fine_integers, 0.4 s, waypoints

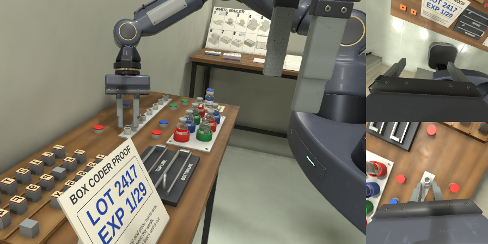R 569 -145 27, -10 34 -93, 96 26 0, 26. L 329 292 282, 0 0 -100, 0 -100 0, 110. Camera 425 597 353, 0 -92 -38, -100 -4 9
56869,-14535,2694,-17213,-22520,-3143,2597,32857,29200,28235,-31409,2,31,11000

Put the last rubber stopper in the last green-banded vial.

56969,-14642,2209,-17215,-22519,-3140,2597,32866,29200,28231,-31407,2,15,11000
